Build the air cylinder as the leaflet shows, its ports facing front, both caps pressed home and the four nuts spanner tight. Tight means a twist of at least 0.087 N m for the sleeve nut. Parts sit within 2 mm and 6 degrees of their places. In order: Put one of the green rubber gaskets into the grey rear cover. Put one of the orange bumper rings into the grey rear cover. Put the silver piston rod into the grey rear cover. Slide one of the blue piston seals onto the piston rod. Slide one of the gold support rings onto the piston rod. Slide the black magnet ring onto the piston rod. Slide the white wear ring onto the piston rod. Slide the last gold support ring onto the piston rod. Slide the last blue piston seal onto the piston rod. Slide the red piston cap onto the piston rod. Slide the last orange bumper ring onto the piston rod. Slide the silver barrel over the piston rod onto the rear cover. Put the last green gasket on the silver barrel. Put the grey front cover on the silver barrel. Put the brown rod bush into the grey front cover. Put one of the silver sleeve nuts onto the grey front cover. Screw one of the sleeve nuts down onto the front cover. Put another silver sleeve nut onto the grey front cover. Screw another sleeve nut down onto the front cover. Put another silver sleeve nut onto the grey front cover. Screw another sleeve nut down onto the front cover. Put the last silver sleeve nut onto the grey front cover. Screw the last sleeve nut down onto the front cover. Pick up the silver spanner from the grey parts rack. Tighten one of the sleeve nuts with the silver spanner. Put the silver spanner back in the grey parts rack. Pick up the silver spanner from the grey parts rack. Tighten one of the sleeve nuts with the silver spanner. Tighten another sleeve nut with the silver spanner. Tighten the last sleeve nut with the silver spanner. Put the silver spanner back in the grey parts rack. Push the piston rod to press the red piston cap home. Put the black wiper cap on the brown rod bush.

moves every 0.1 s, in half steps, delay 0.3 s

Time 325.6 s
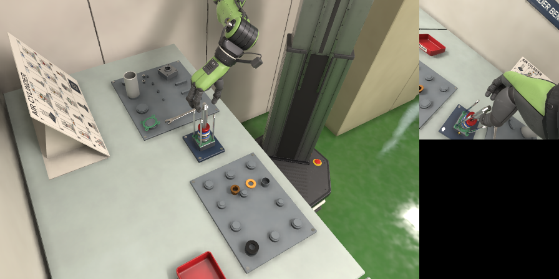C551 R502672418495600500416496446040t515519624i524574625m506574625r490540566e521637505

R524526479511470502500
R527528479511470502500
R530526476510470504500
R533522473509470502500
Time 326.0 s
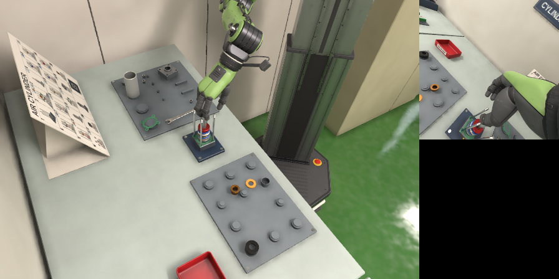C551 R507674412493600505430498429040t515519624i524574625m506574625r490540566e527641500

R535518470506470503500
R537516468504468504500
R536510465503468505500
R538508464502470504500
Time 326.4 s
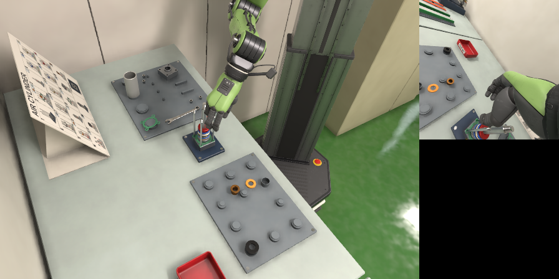C551 R513679407489599510447502415040t515519624i524574625m506574625r490540566e534645495

R539506462500470506500
R539506462499468507500
R538504461500468508500
R538502461500470508500
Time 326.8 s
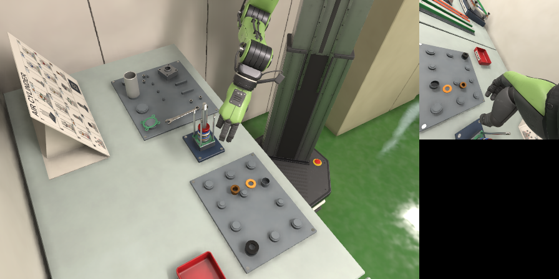C551 R520682400483598509467503406040t515519624i524574625m506574625r490540566e542648490

R538500461498470509500
R539500462498470509500
R538500464498472509500
R534498466498474509500
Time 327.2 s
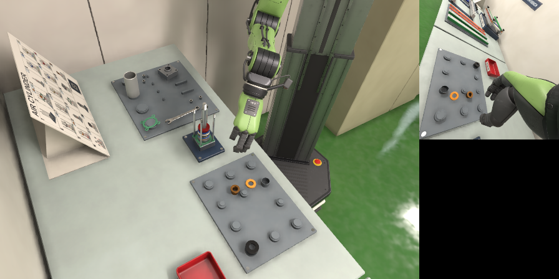C551 R528682392476597504489502401040t515519624i524574625m506574625r490540566e549649484

R527498473498480509500
R519498482499486504500
R510500492
R505498497499498501500
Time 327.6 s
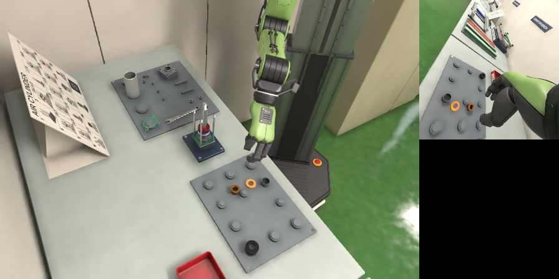C551 R534682384469595497509500400040t515519624i524574625m506574625r490540566e555649479

hold
hold
R500500500
Rt500497501i499505501m500496498
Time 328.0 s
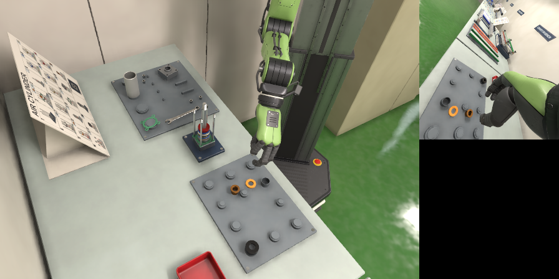C551 R536682382467594495513500401040t515519624i524574625m506574625r490540566e556649478

Rt500488502i497515502m499483487
Rt500477500i495522500m499471468
Rt500474498i494522498m500476459
R500500500500500500500t500481497i494516497m501489466
Rm501498486
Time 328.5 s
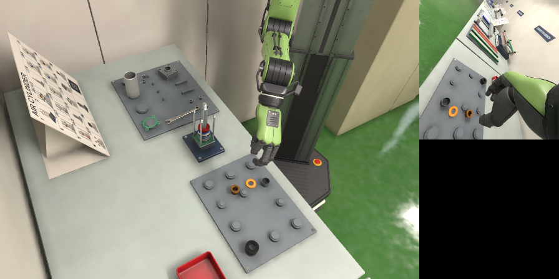C551 R536682382467594495513500401048t515511626i522586627m506561616r490540566e556649478

Rm500499494
Rm500500497
R500502500t500504501i500496501
R501508501t500509501i500495501
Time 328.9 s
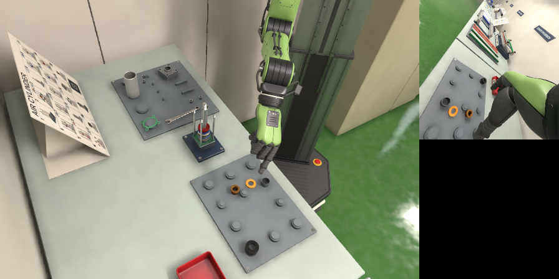C551 R536682382467594495513500401071t515488623i515604624m506543578r490540566e556649478

R503516500t500512501i500492500
R501520499t500512499i500493499
R500520500t500511493i500494498
R500518500t500512486i500490488
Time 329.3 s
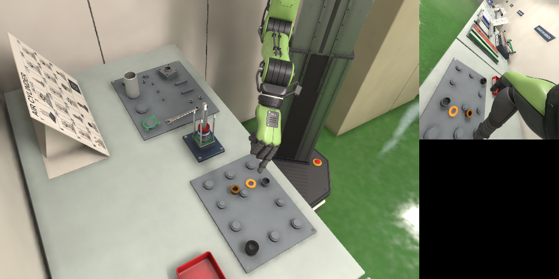C551 R536683382467594495513499401060t515495624i515596626m506544575r490540566e556649479

R501518501t501511484i501488482
R501512501t501510489i501490485
Rt500505495i500498493
Rt500503499i500497499
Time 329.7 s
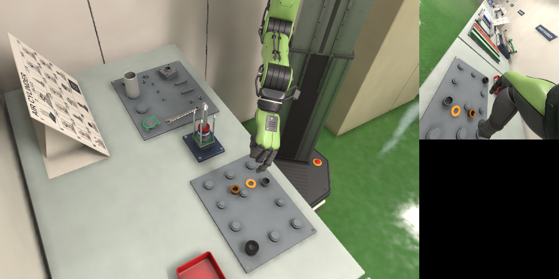C551 R536687382467594495513499401037t515511614i515583619m506544575r490540566e557650479

Rt500503499i500499499m500500499
Rt500501500i500497500
R500508500t500502499i500498499e500506497
R500520500t500499500i500500501e500520497
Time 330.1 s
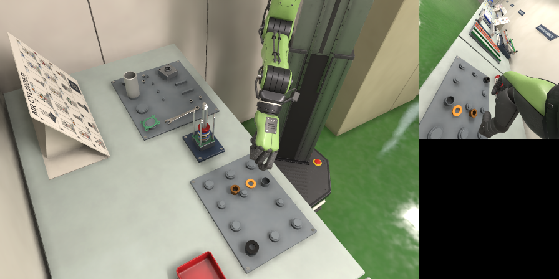C551 R536688382468594495513499401026t516519607i516576608m506544575r490540566e557650480

R500536500i500499500e500536497
R500548500t500499500e500544500
R500558500e500546500
R501554499e500544500
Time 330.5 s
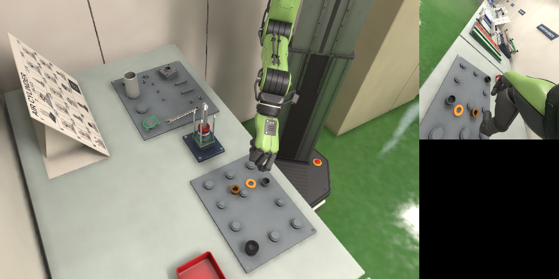C551 R536692382467594495513500401025t516519606i516575608m506544574r490540566e557653479

R503546500i500501500e501542499
R501540499500500500500e501542499
R500540500e500542500
R500540500e500542500
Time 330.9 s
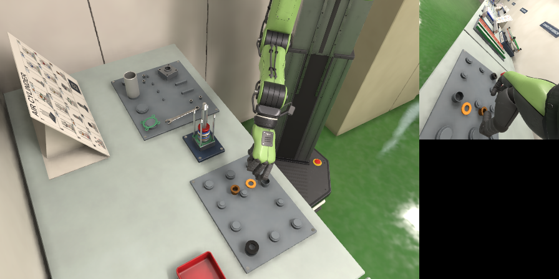C551 R536703382468594495513499401025t516519606i516574607m506544574r490540566e557663480

R500542500e500542500
R500540500e500542500
R500540500e500542500
R500532500e499542499
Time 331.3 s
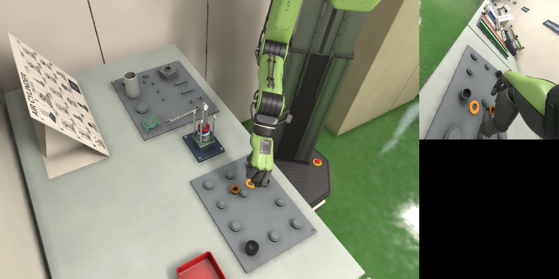C551 R536711382468594495513500401025t516519606i516575607m506544574r490540566e557669479

R500520500e499534499
hold
hold
hold
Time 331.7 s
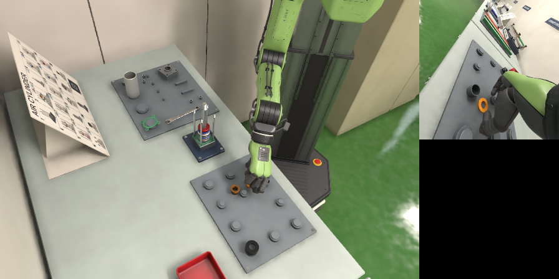C551 R536719382468594495513500401025t516519606i516575607m506544574r490540566e557680479

R501502501
hold
R500504500
R500514500e500514500
R500524500e500524500
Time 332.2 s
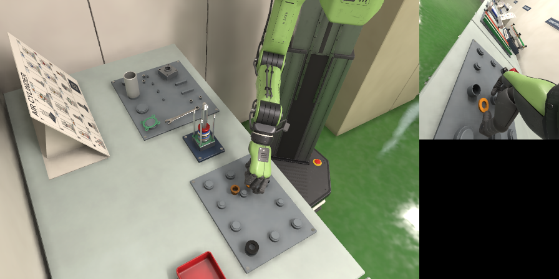C551 R536719382467594495513500401025t516519606i516575607m506544574r490540566e557680479

R500524500e500526500
R500512500e500514500
hold
Ri500500501
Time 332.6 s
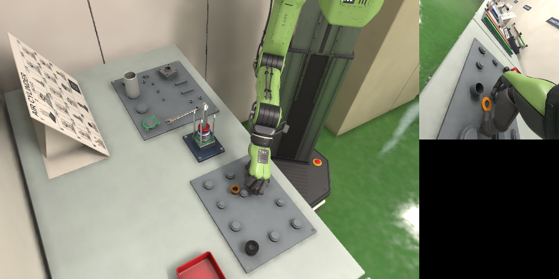C551 R536722382468594495513500401025t516519606i516575607m506544574r490540566e557684479

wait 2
Rt501504500i501495500
hold
Ri501495500
Rt500502500i500495500
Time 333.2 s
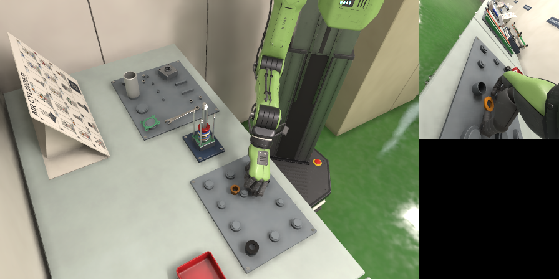C551 R536723382468594495513499401025t516519606i516574607m506544574r490540566e557685479

hold
Rt500503500i500496501
Rt500503500i500496501
Rt500499500i500499500
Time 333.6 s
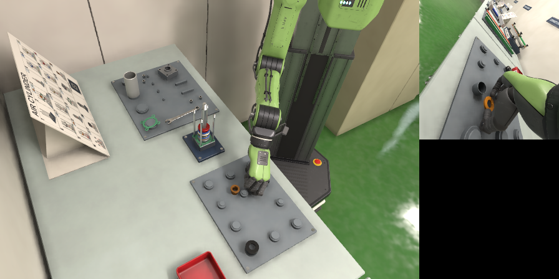C551 R536723382468594495513499401017t517524606i517568607m506544574r490540566e557685479

Rt500502499i500498499m500500499r500500499
Ri500497498m500500497r500500497
Rt501504499i501496499m500500497
Rm500500497r500500497
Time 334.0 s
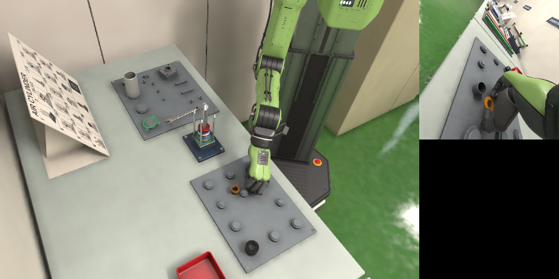C551 R536723382468594495513499401016t517524606i517566607m506544574r490540566e557685479

Rm500500497r500500497
Rm500500497
Rt500503499m500500497r500500497
R499498499
